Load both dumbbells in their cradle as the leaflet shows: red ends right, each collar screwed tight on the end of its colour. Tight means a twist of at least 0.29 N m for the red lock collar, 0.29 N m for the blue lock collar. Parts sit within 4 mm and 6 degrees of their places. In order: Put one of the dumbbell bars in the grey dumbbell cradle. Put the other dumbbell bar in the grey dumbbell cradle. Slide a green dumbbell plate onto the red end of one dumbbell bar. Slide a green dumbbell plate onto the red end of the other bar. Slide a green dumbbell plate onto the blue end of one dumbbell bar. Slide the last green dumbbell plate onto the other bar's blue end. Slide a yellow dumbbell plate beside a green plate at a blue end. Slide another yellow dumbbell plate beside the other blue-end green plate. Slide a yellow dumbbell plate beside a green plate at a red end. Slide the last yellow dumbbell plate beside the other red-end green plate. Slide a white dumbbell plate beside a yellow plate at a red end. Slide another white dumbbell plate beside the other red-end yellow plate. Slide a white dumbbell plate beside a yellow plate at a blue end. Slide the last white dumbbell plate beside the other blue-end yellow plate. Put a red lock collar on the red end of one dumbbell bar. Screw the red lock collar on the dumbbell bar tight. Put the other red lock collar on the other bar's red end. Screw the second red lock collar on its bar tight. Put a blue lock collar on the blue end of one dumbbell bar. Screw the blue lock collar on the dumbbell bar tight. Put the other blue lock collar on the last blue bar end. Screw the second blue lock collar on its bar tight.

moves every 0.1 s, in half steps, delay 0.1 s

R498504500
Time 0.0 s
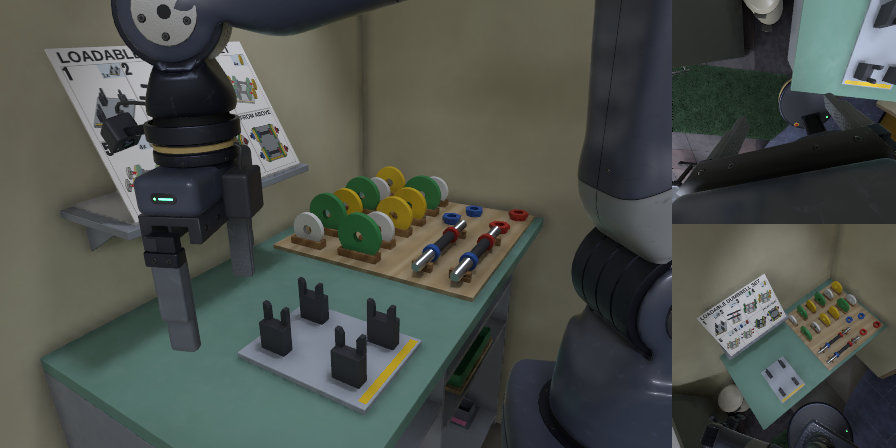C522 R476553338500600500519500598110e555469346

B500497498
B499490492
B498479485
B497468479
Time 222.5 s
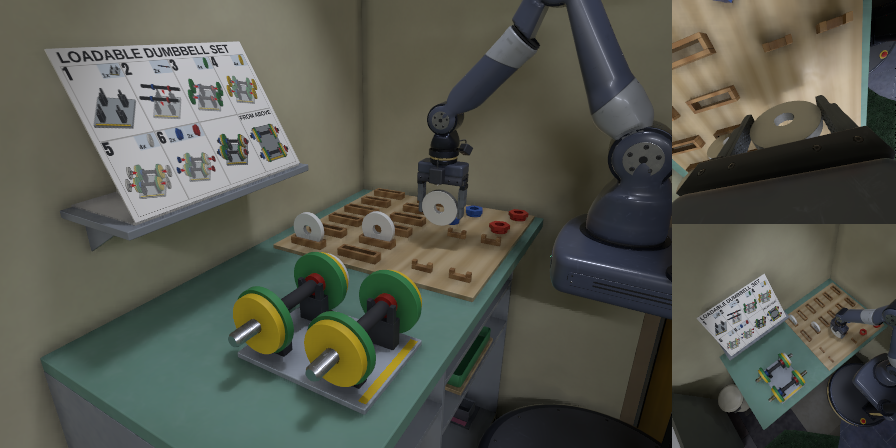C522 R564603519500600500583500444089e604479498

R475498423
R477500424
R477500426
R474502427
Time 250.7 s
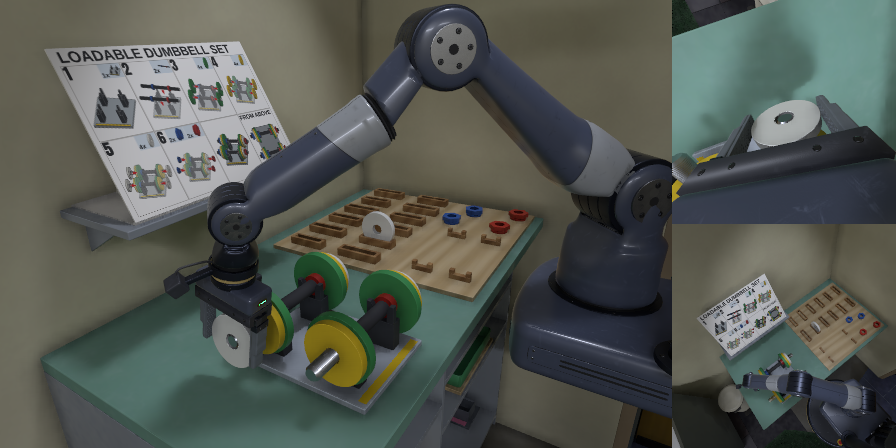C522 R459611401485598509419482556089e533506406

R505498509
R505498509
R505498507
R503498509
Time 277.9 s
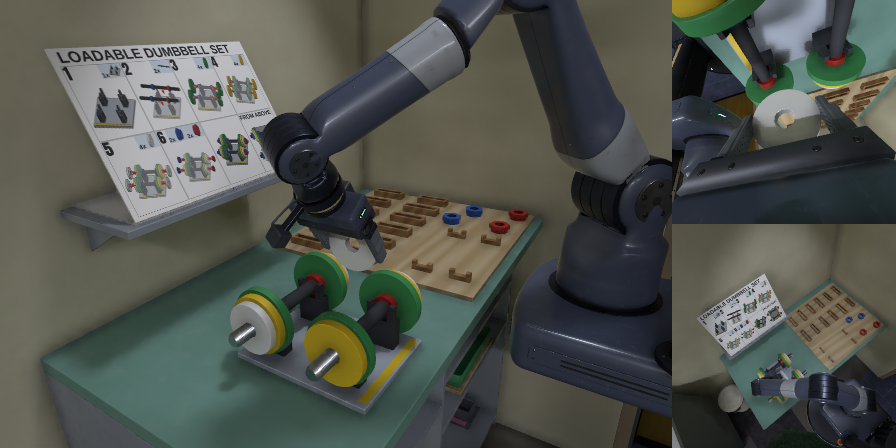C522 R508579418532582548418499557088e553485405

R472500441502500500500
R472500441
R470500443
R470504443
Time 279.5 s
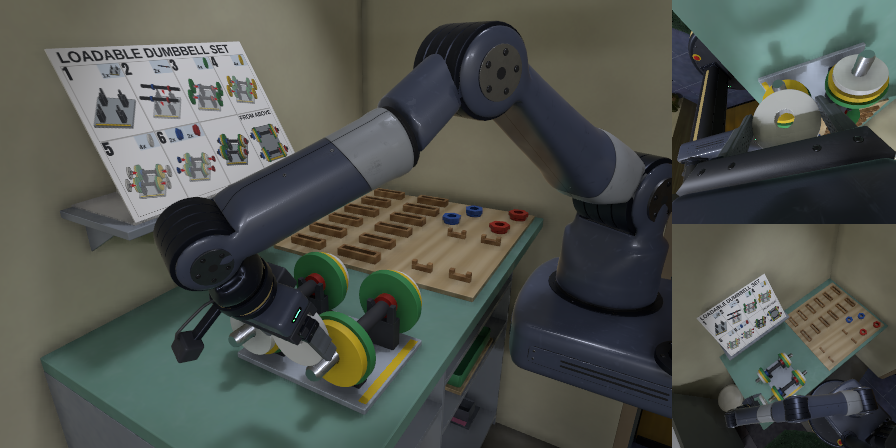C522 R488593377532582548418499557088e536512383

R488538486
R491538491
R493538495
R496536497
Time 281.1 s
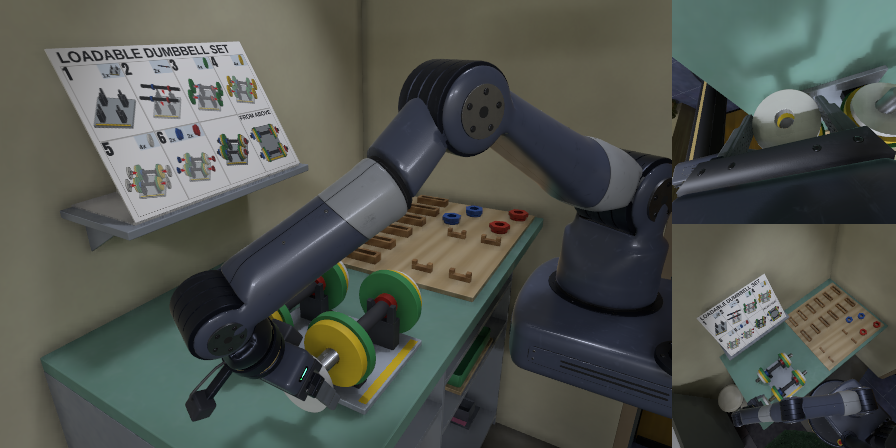C522 R489611378531582548418498557088e532520381

hold
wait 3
R494502497
hold
hold
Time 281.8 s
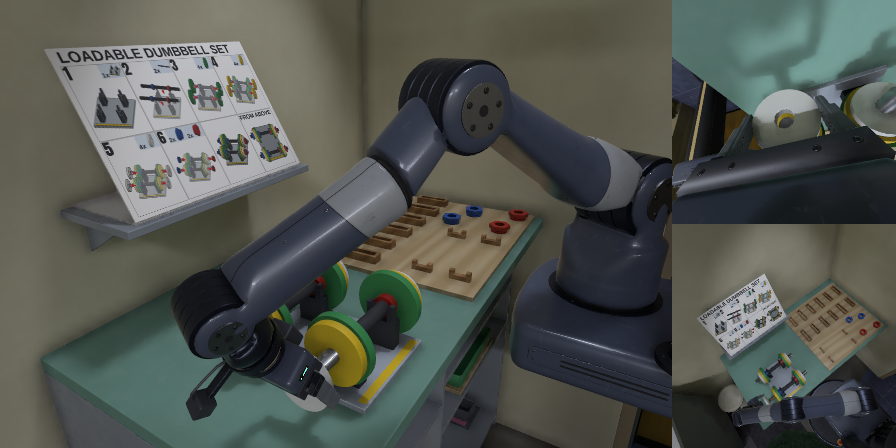C522 R489611378531582548418498557088e532520381

hold
R496500497
R498500500
R500500500
R502500502
R503500505
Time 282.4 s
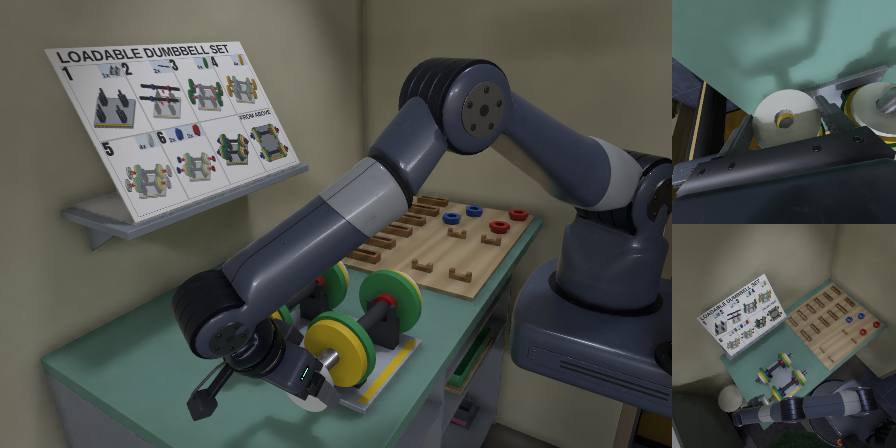C522 R489611378531582548418498557088e532520381

R503498507
R501500506
R501500506
R501500506
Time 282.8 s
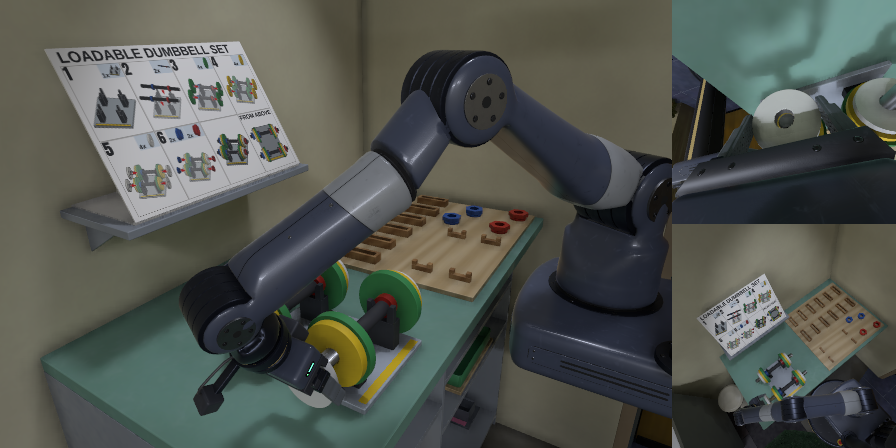C522 R491611380531582548418498557088e533518382

R503500507
R503502509
R501500508
R501500506
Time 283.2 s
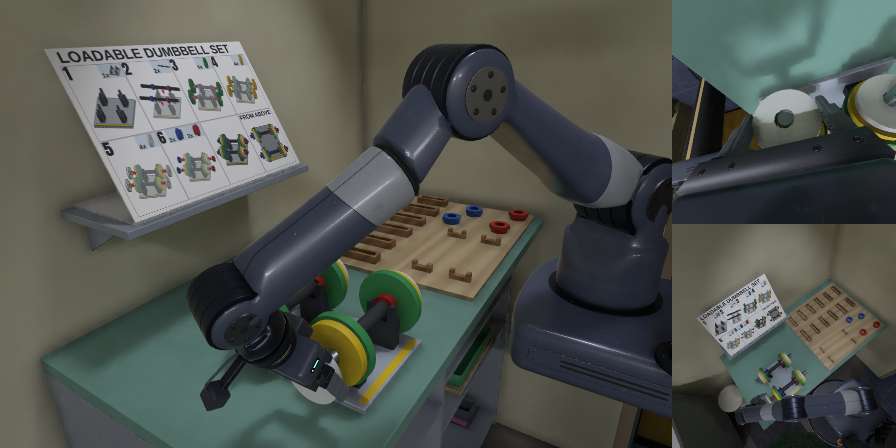C522 R492611382531582548418498557088e533516383

R501500506
R503502507
R503502507
R501500506
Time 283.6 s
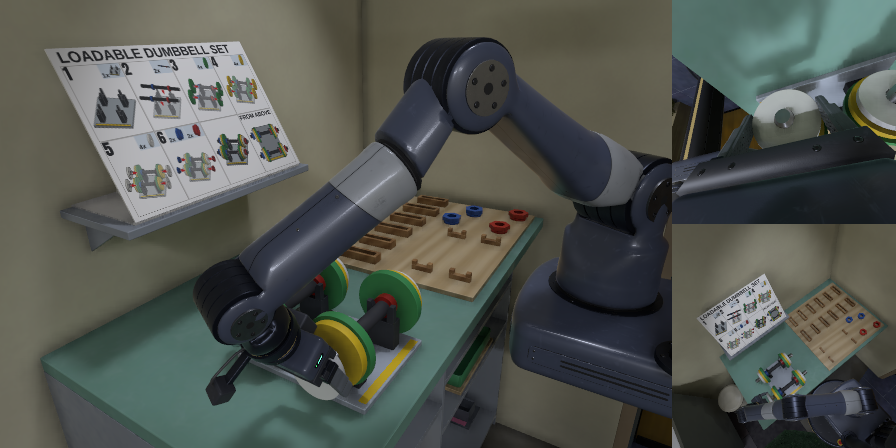C522 R493611384531582548418498557088e534515384

R501500508
R503500509
R503500509
R501500506
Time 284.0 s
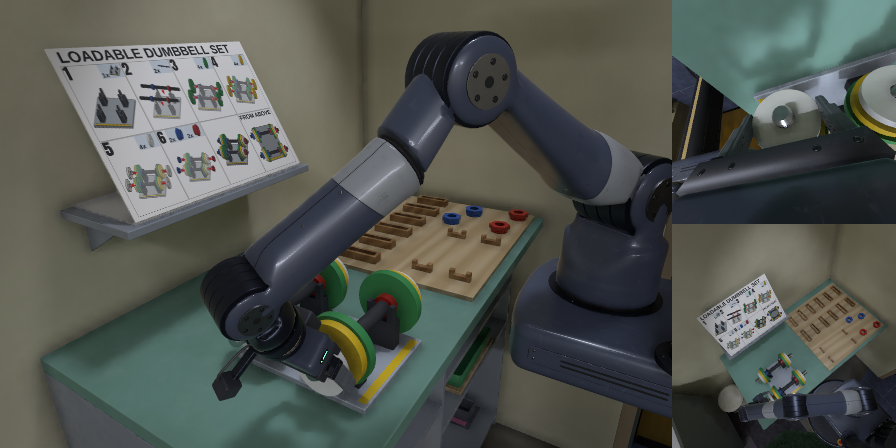C522 R495611386531582548418498557088e534513385

R503502507
R503502507
R501500508
R501500508
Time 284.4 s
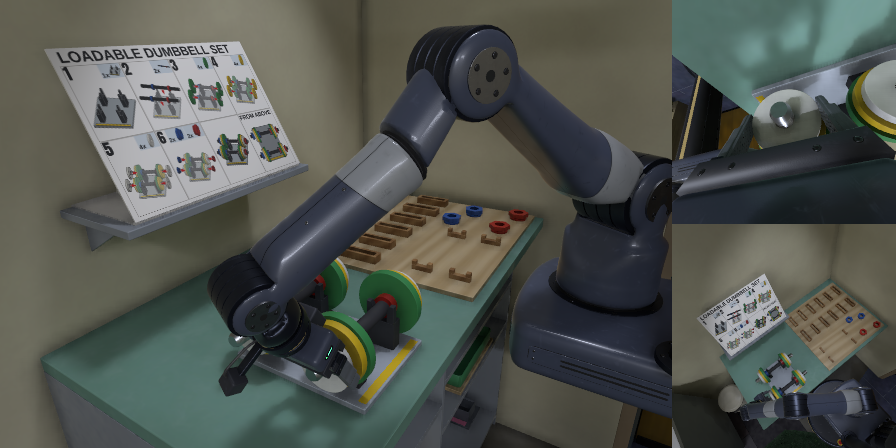C522 R496611388531582548418498557088e535512386

R501500506
R501500504
R501500504
hold
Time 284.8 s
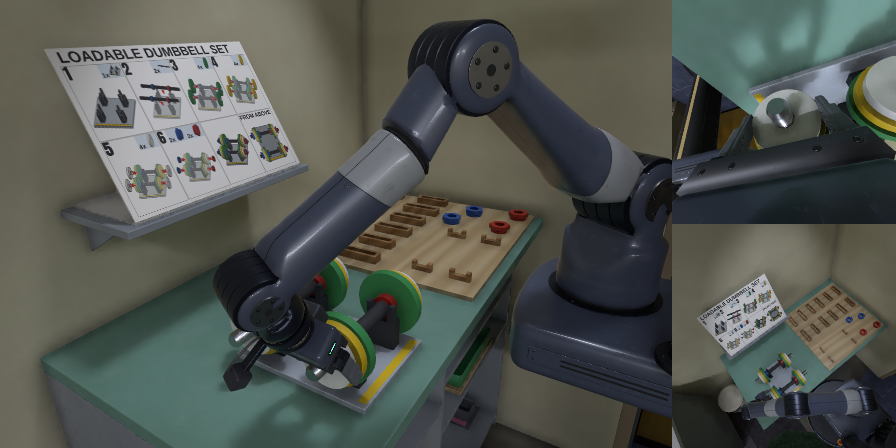C522 R497611389531582548417498556088e535511386

R501500504
R498500500
R498500500502500498500
hold
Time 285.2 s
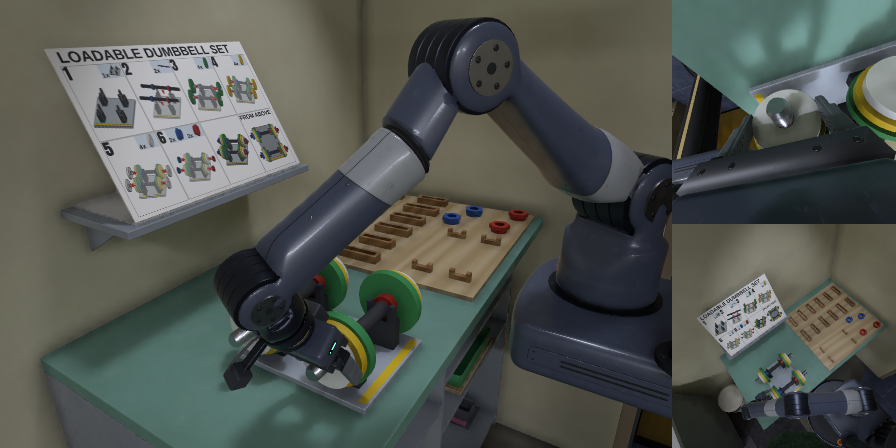C522 R497611389531582548417498556088e535510387

hold
hold
hold
R496500499
hold
R496502499500500500500
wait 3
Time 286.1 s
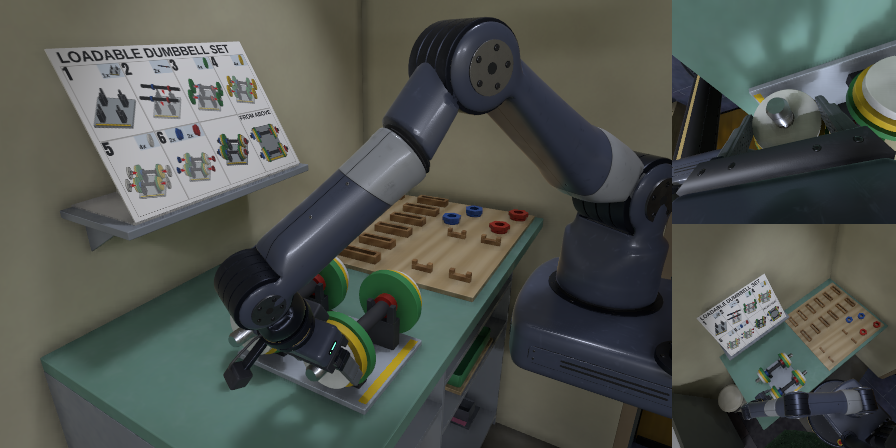C522 R497611389531583547417498556088e535510387

hold
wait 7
R496500497500500498505
hold
R496504499500500500514
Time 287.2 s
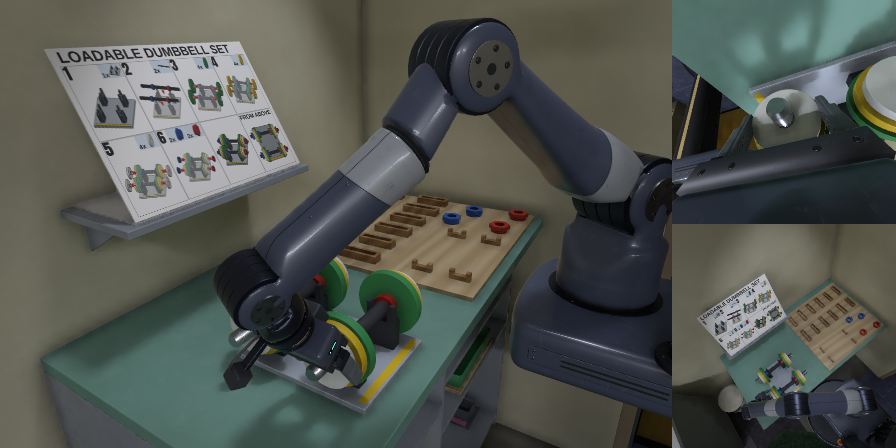C522 R497611389531582547417499556088e535510386

R498504500500500500509
hold
hold
hold
hold
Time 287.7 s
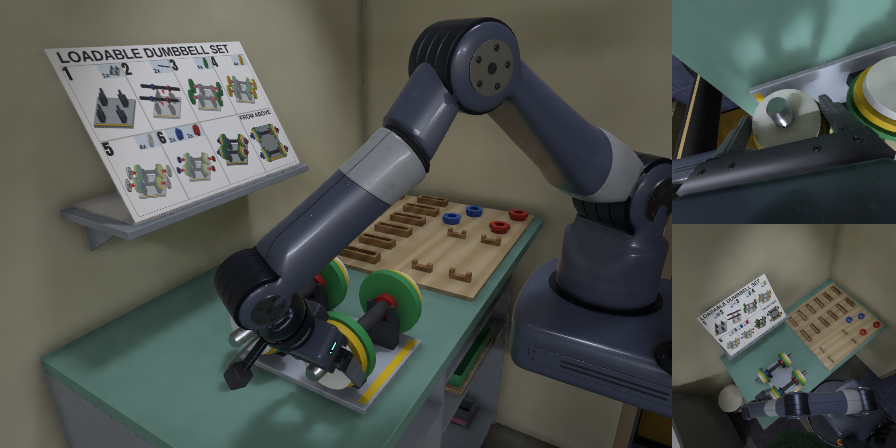C522 R497611389531583547417499556097e535510387

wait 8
R496502499
R494502497502500498500
R495504495
R493504493
hold
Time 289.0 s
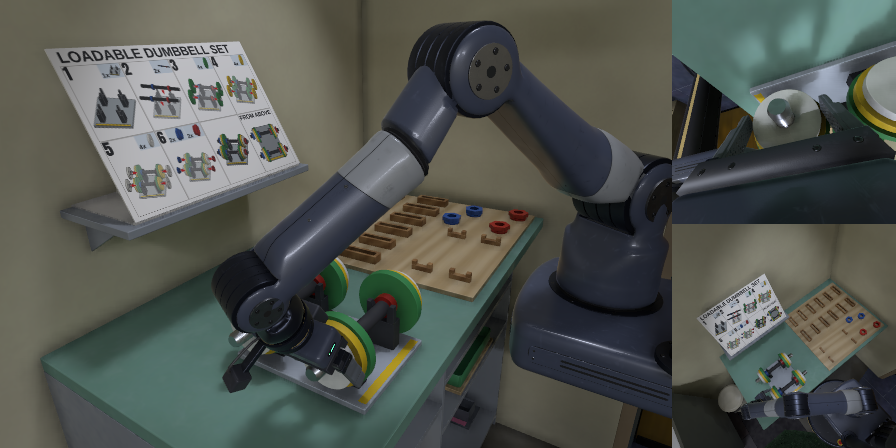C522 R497611389531582548417499556097e535511386

hold
R496504497500500500460
R496504497500500500460
R496504499500500500460
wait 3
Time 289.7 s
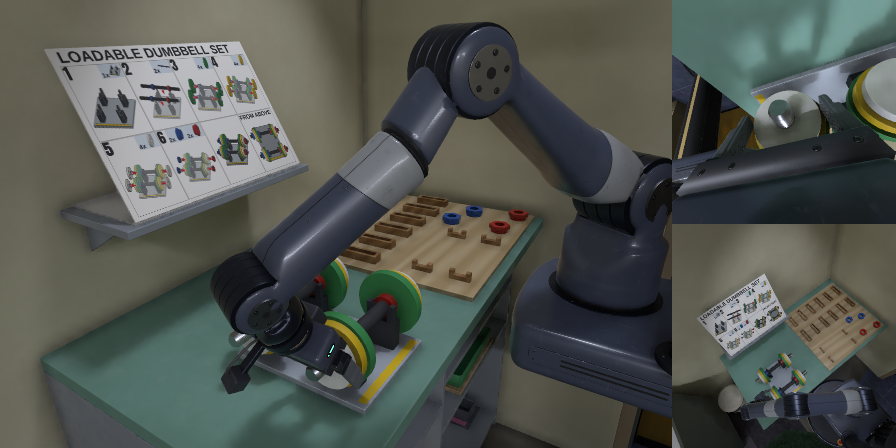C522 R497611388531582548417499556097e535511386

R496502497500500500460
R496502497500500500490
R496502497500500500490
R496502497500500498490
hold
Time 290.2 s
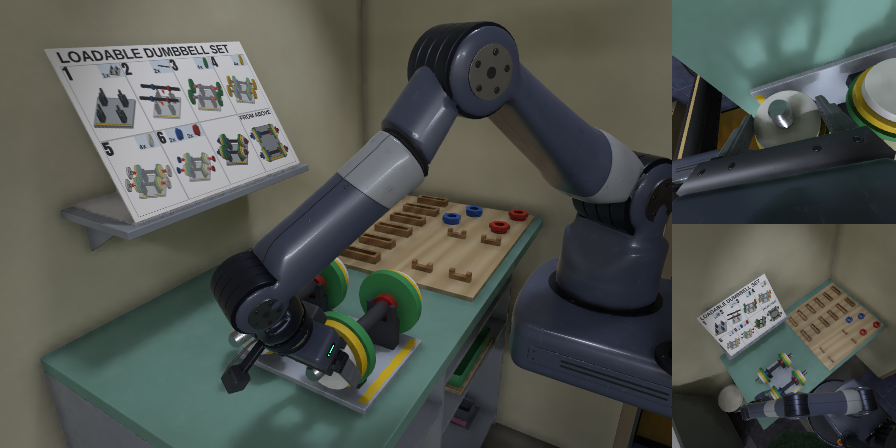C522 R496611388531582548417498556088e535511386

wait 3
R496502499
hold
R498502502
R499502504
R499502504
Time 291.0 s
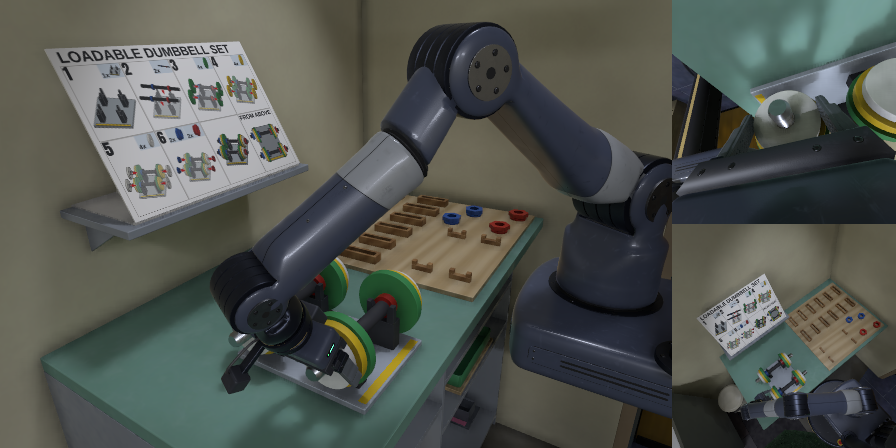C522 R497611388532582548417499556088e535511386

R500502502
R500502502
R499502504
hold
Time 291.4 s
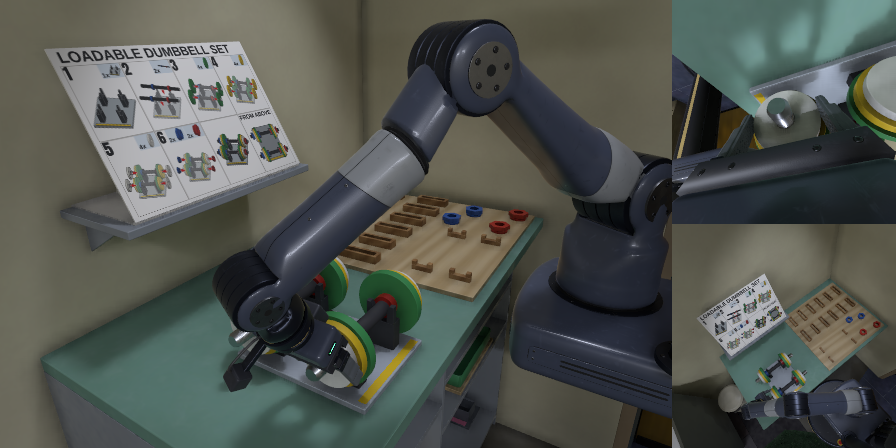C522 R497611389531582548417499556088e535511386

hold
R500504502502500500514
R500506500502500500512
R498506500
hold
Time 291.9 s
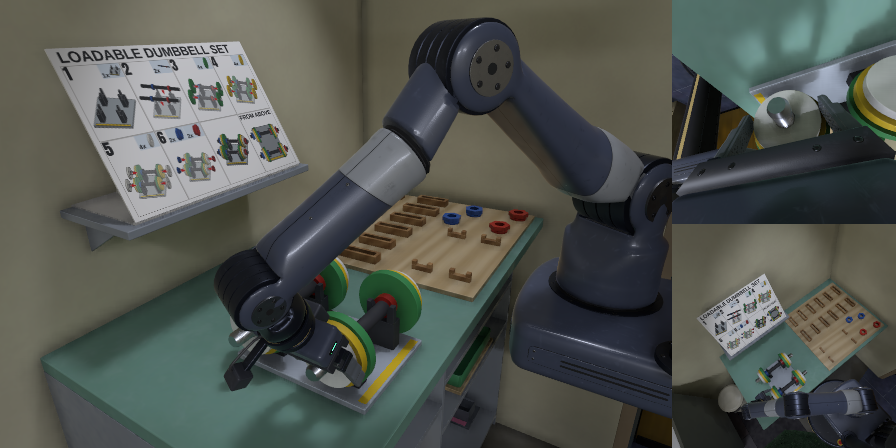C522 R497611389531582548417498556098e535510386

hold
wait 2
R496502499
R494496497
R491486493
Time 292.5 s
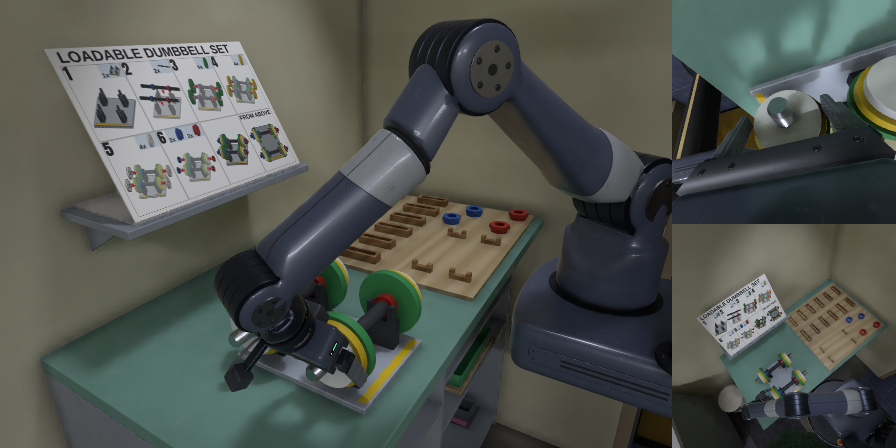C522 R497611389531582548417498556100e535511386

R490476488498500500500
R490464488496500501500
R489450492493500505500
R492440499491502507500
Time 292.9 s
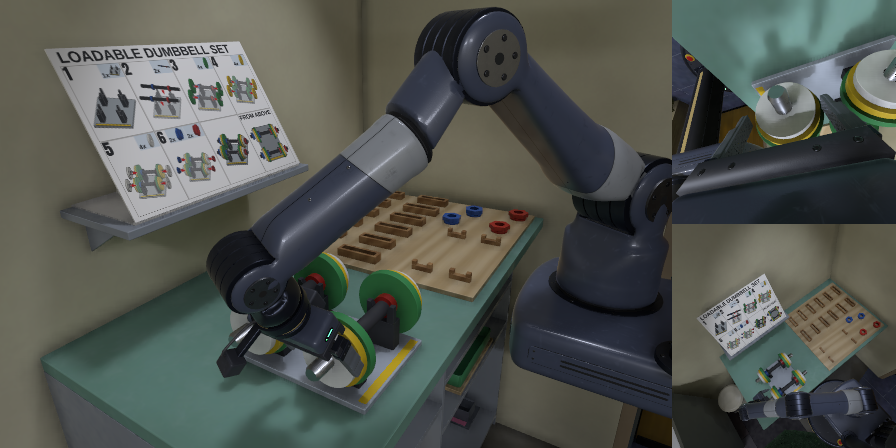C522 R496604387530583546417499556100e537508387

R495436505489504506503
R503442519489506508500
R513452534488510510494
R525464552488516510500
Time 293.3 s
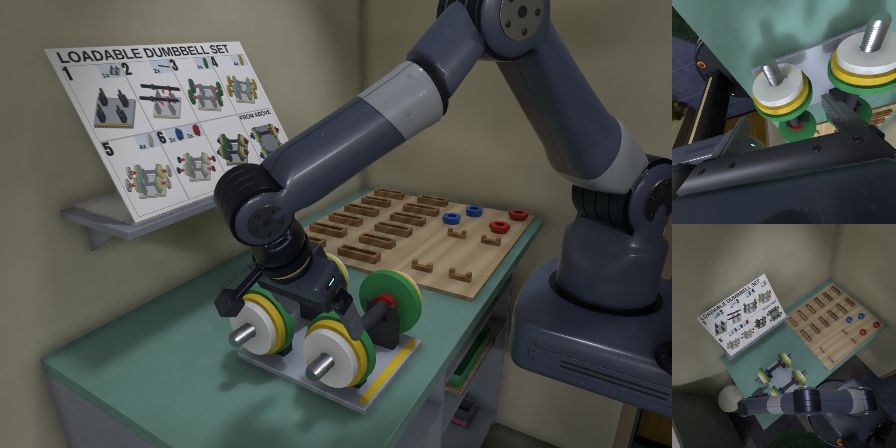C522 R497590390526589538419498559103e544497392

R533476566490520511489
R541488577490524511500
R544496583493526509486
R546498588493526509500
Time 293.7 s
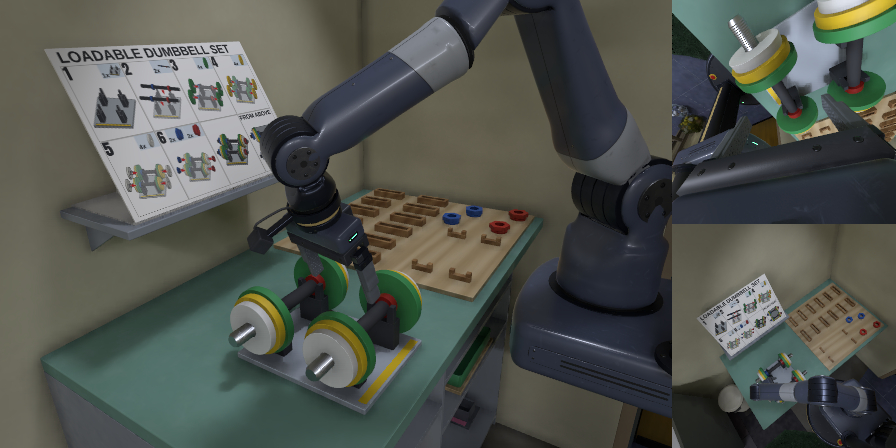C522 R505585405523593527430497572103e554485403

R544498587493526509488
R544496585493526509500
R546496588492528511497
R546496588492528511500
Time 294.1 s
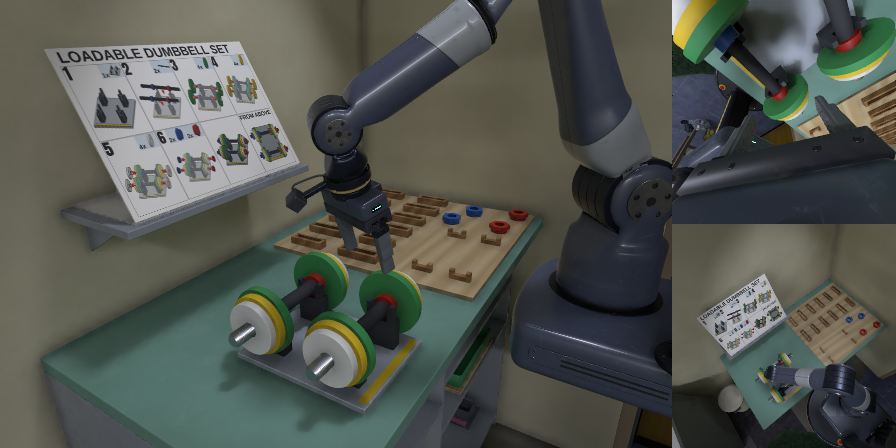C522 R515584424521596517446497584083e564477415

R546496586493526509497
R548500582495524507500
R550502584495522507500
R552506583497520508500
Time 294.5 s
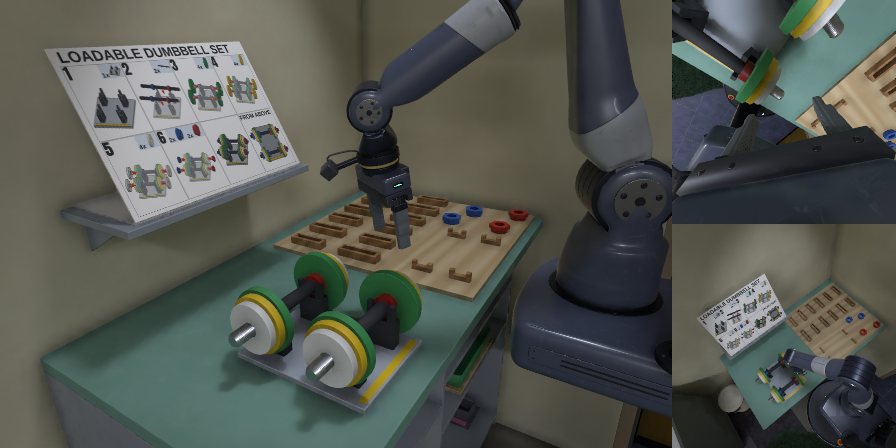C522 R527583443516599508464499593080e575472424

R555510581499520506497
R559512580499518506500
R561514580499516504500
R561516580501514504500
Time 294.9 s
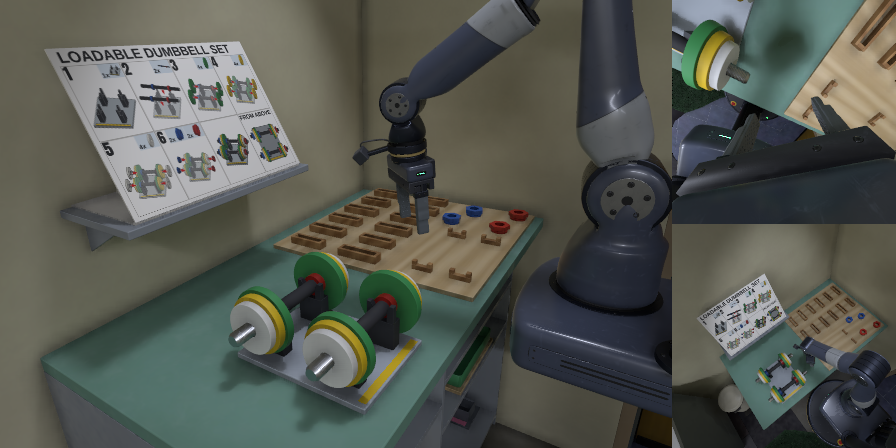C522 R540585461511599503478499597077e583470429

R561516580501514504497
R563516578501516504500
R563518578501516504500
R561518580502514502500
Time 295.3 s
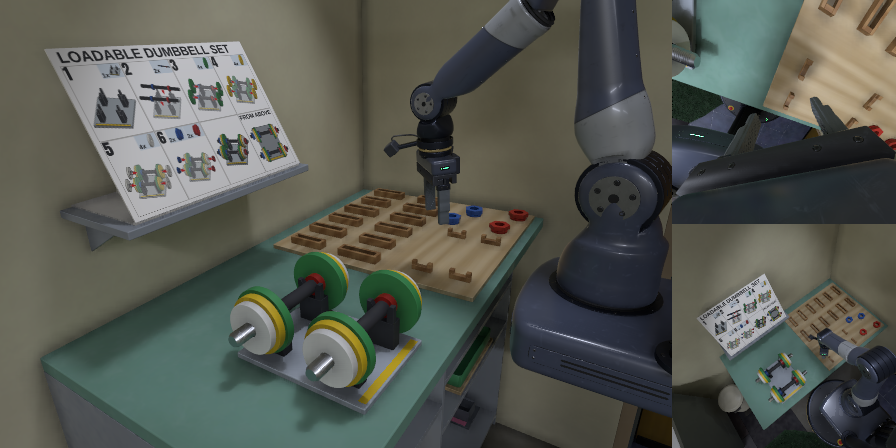C522 R554588478507600502490499599074e588470435

R563518582500514502497
R561518580499516504500
R563518580501516504500
R563516580502516502500
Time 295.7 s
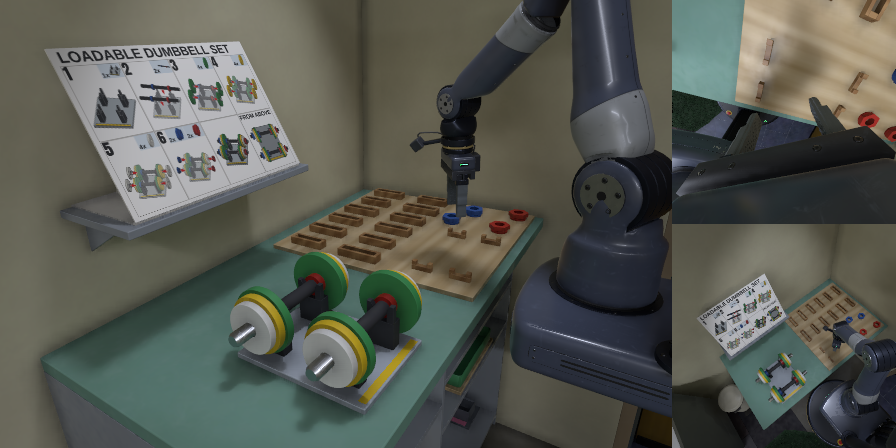C522 R568591495503600500501500600071e591471443

R561518582502516502497
R561522578502516502507
R561524576500516502500
R559526576500516502500
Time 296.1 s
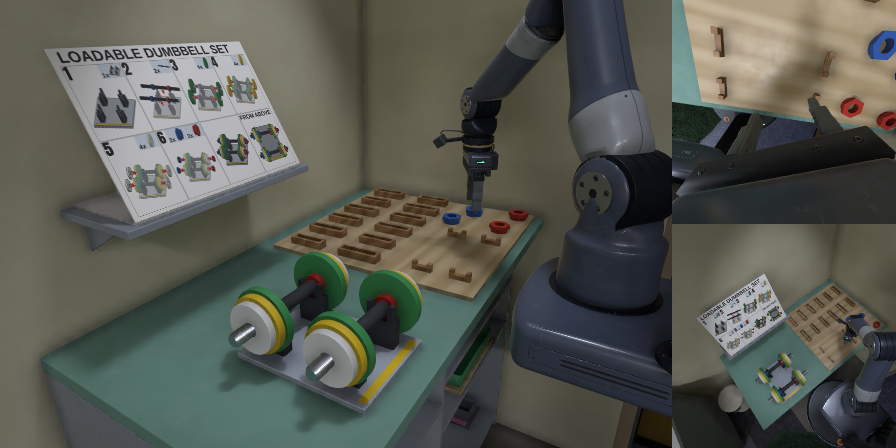C522 R583595512501600500514500599068e595475455

R558530573502518500500
R556536569502518498500
R555540567500518498500
R551540562500518500500
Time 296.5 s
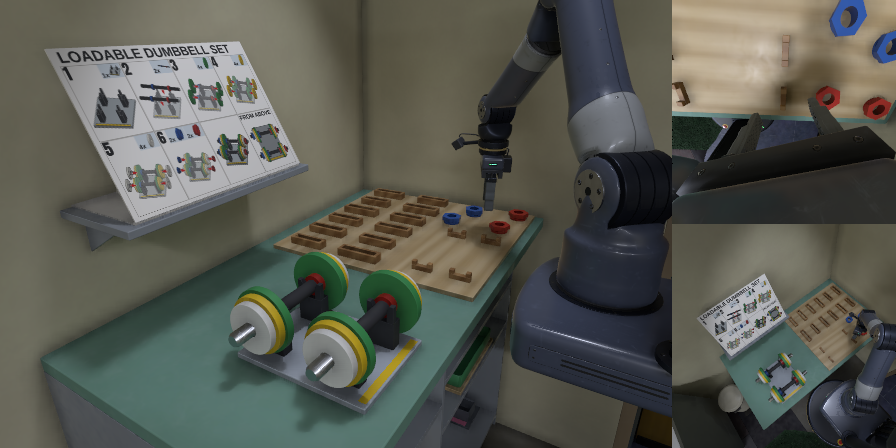C522 R596601528500600500526500596068e600481467

R548538558502516500500
R539536550502512498500
R530534543500508498500
R519528533
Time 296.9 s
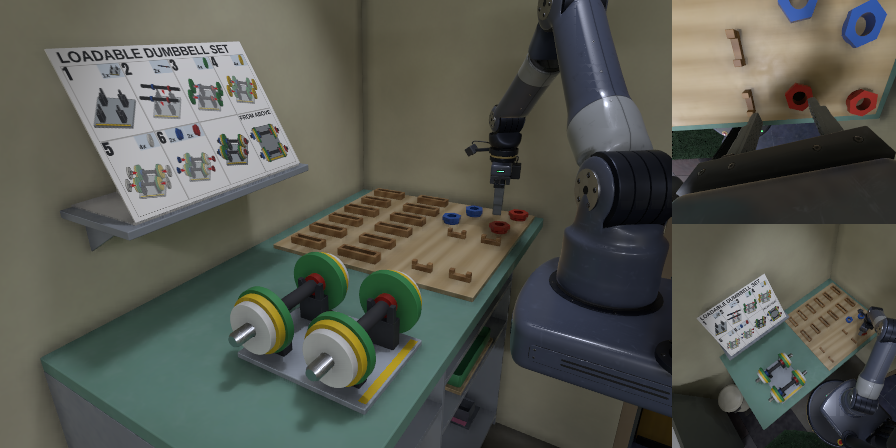C522 R606609540500600500537500593068e605490479

R513524522500502500500
R506518513
R501510506
R498506502
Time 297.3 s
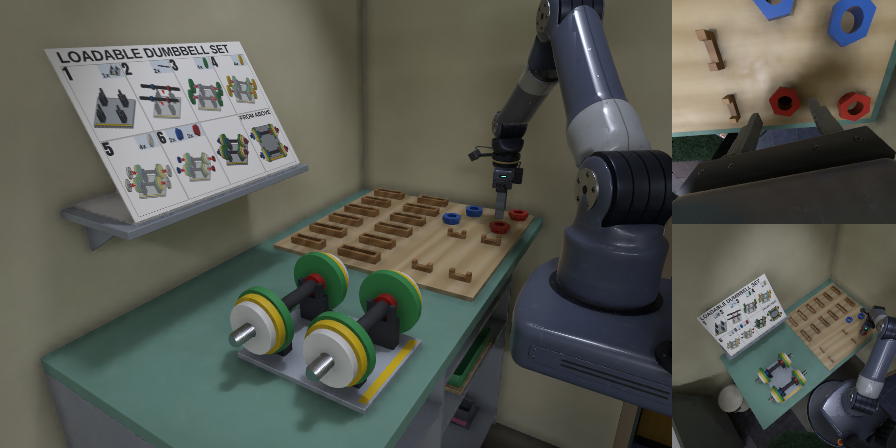C522 R609613544500600500538500592068e607495484

hold
R498502500
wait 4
R498500502
hold
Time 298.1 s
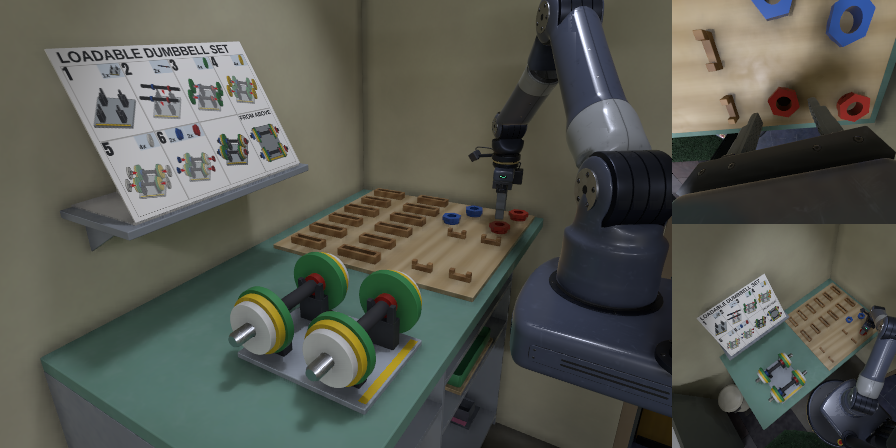C522 R609614545500600500538500592068e607495484

hold
R496502497
hold
R496504499
R498510500
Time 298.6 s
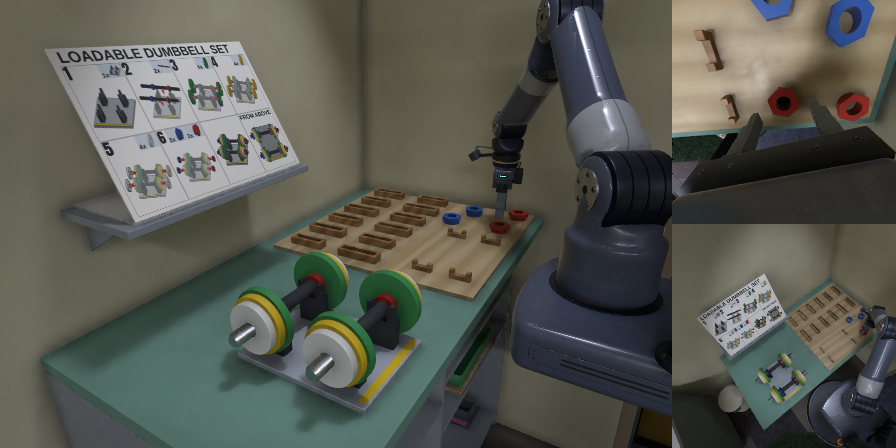C522 R609613545500600500538500592068e607495484

R498516500
R496522499
R496528499
R496532497
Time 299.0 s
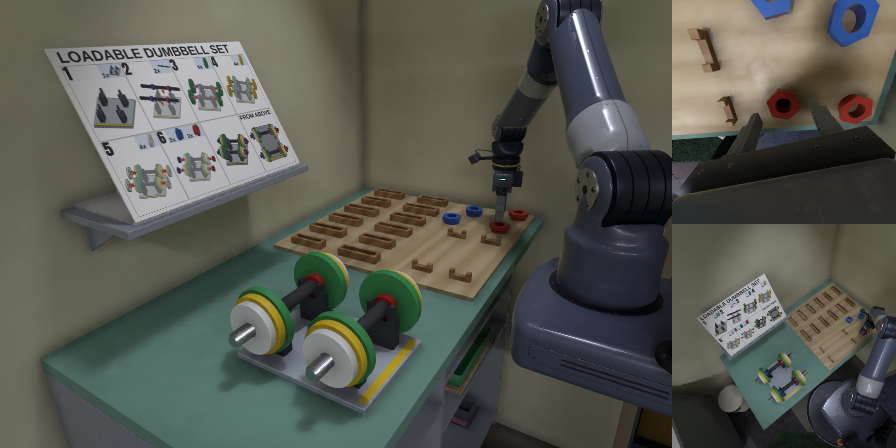C522 R609616545500600500538500592068e607497486

R496530497
R496526497
R498524500500500498500
R498520500
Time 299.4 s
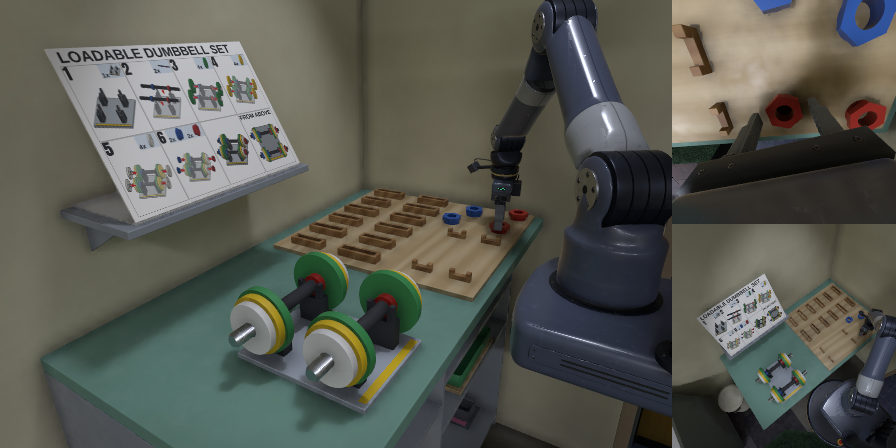C522 R609622544500600500538500592068e607500488

R498516500
R498512498
R498508500
hold
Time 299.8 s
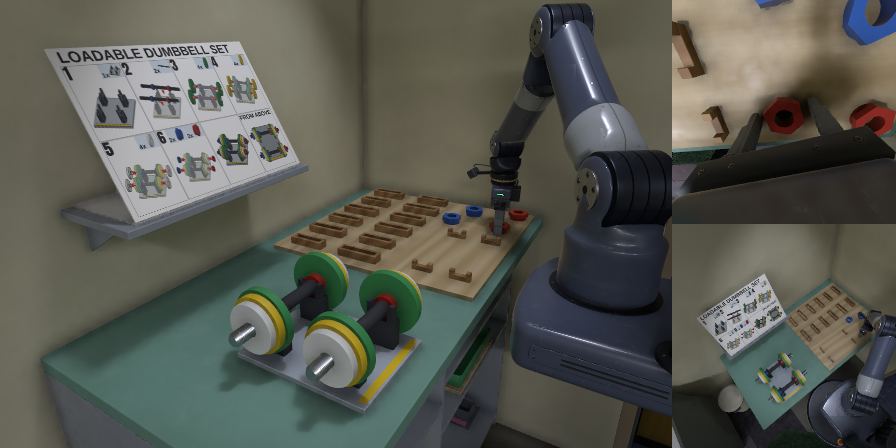C522 R609625544500600500538500592068e607502490

hold
hold
R496500499500500500460
R496502499500500500460
R498502500500500500460
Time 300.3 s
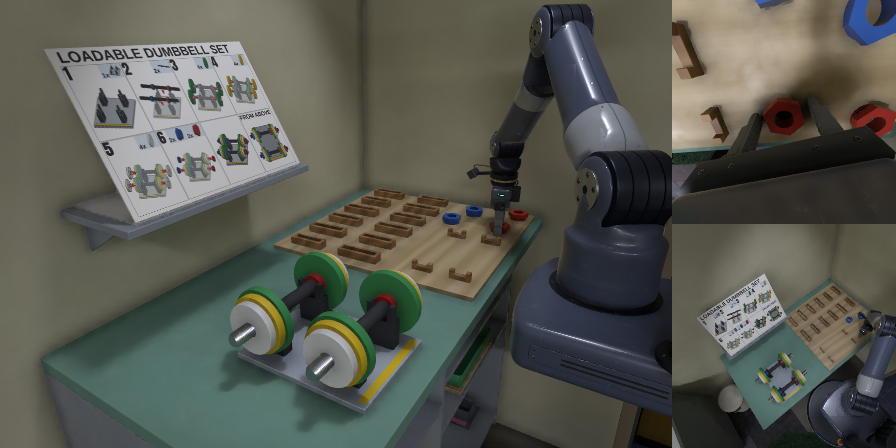C522 R609625544500600500538500592064e607502490

R498502500500500500460
R498502500500500500460
R496502499500500500490
R496502499500500498490
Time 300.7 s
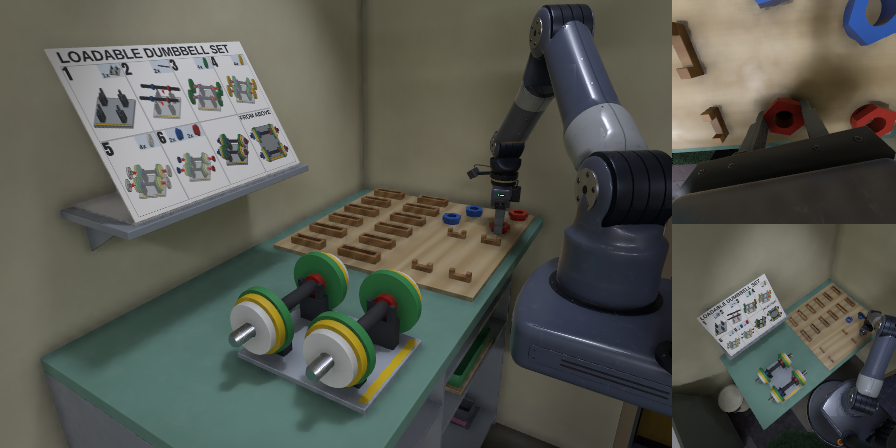C522 R609625544500600500538500592046e607502490

R498502500500500498490
hold
hold
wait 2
R496498497
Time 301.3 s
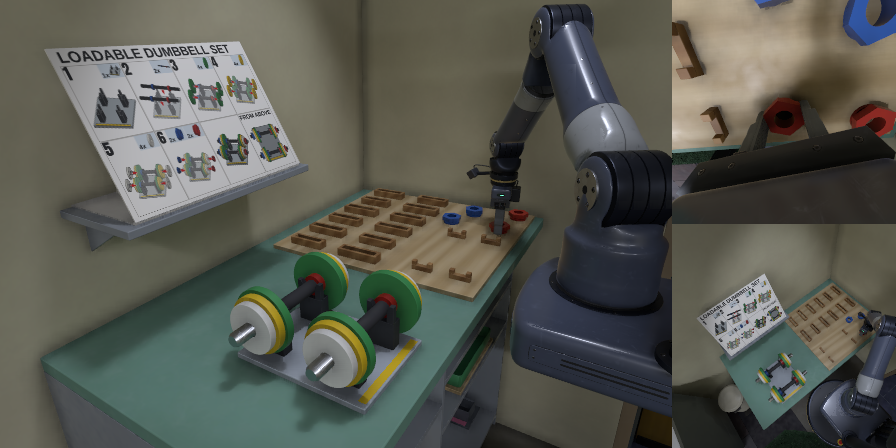C522 R609625544500600500538500592046e607502490

R496494497
R496488499
R496484497
R495478495500500502500
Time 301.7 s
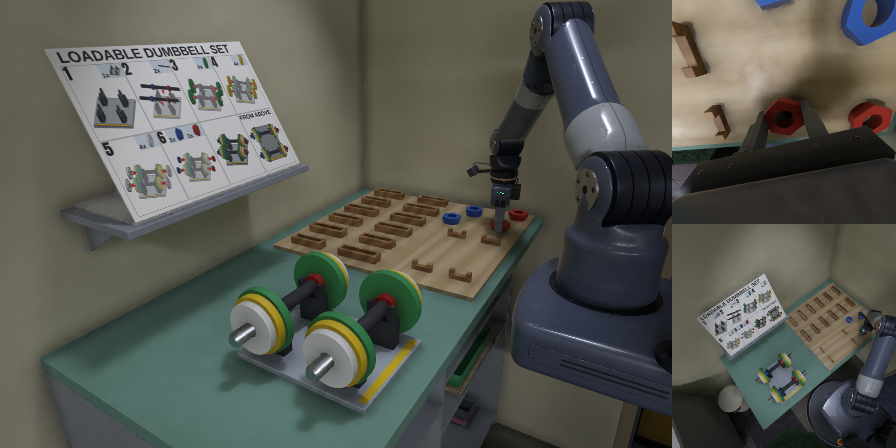C522 R609623544501600500538500592046e606501489

R491472493497500504500
R486466486493498505500
R479466479491498507500
R474466472486500510500
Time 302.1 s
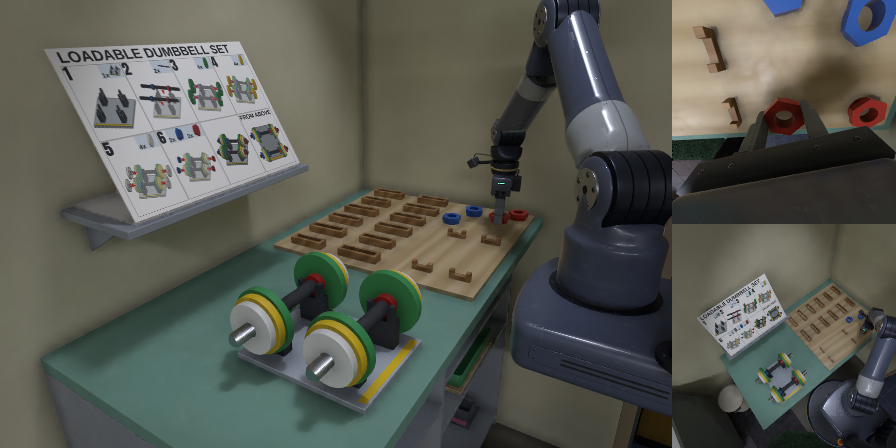C522 R608618543498600498537503593046e607497486

R469468465482500513500
R465470460477498517500
R460470456475498519500
R459470451475498519500
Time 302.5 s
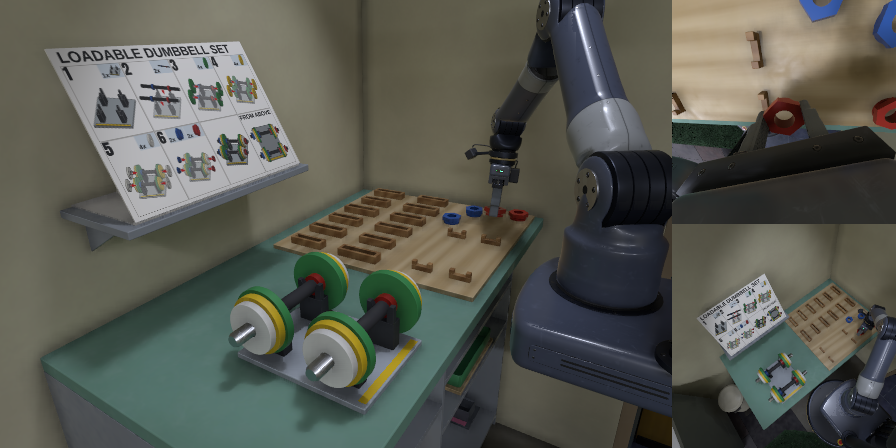C522 R601610534487598483535521591046e606494483

R457470449475498520500
R457474449475498520500
R455476447475498520500
R454482445473498520500
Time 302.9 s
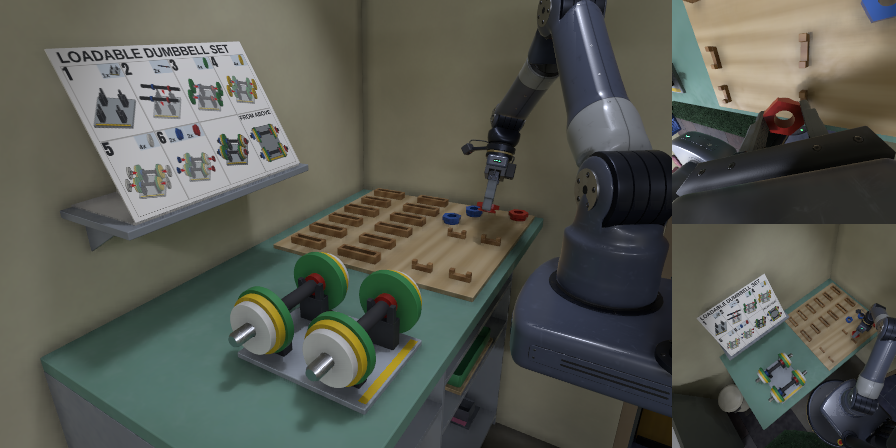C522 R592603523473590466529542586046e606493482

R454486443473498520500
R452490440475498520500
R450492440475498520500
R451494438473498520500
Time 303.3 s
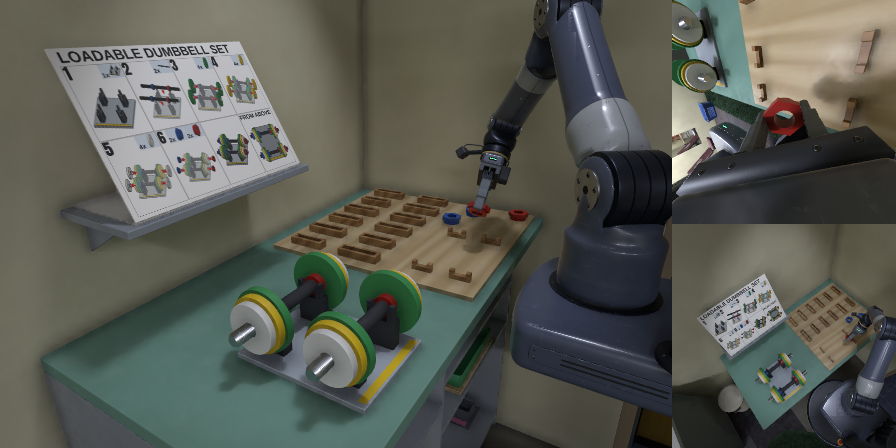C522 R583600511461577449520561577046e605493482

R451494438475498520500
R451494438475498519500
R448494440475498519500
R450494440473498520500
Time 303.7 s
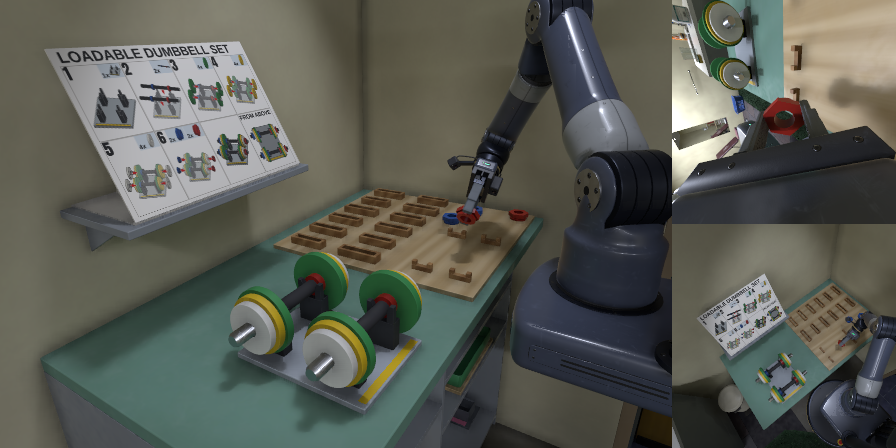C522 R572598497452559435509577564046e602496484

R452492440473498520500
R452494440475498520500
R452496440477498519500
R452498440477498517500
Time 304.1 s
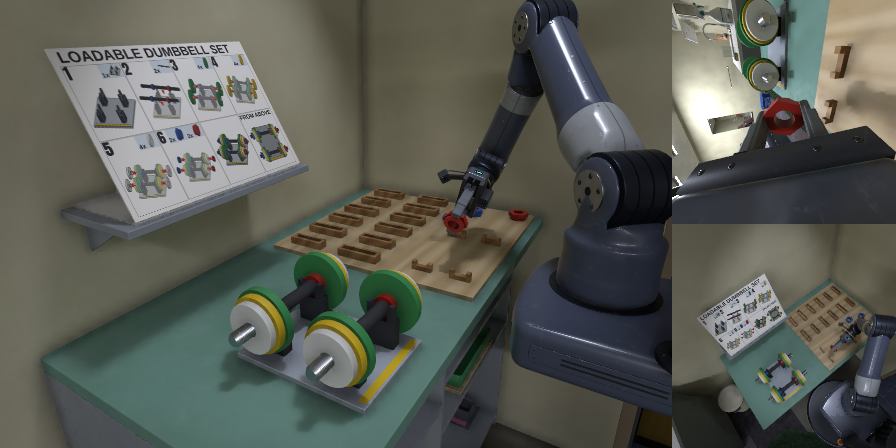C522 R562596484446538425495588548046e598500488

R454498441480498515500
R455500439482498515500
R455502437484498514500
R455506439486500512500
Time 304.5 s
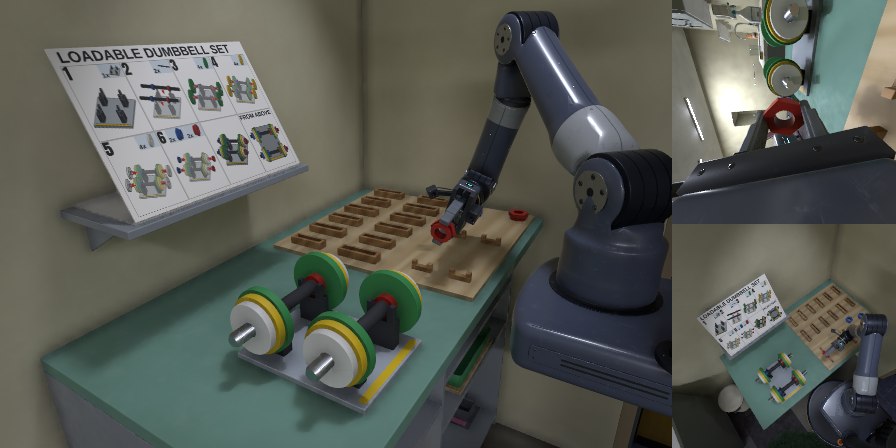C522 R554595473444522420485592535046e590505490

R455508439486500510500
R458512441489498508500
R460514445489498506500
R465518452491500507500
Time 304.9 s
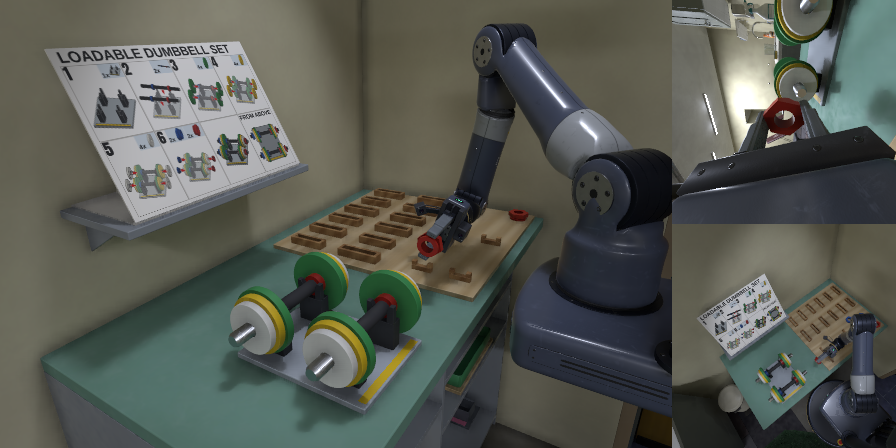C522 R544597458444508418476594525046e581510491

R468522459493500505500
R475526466495500503500
R478528470498500502500
R483528477
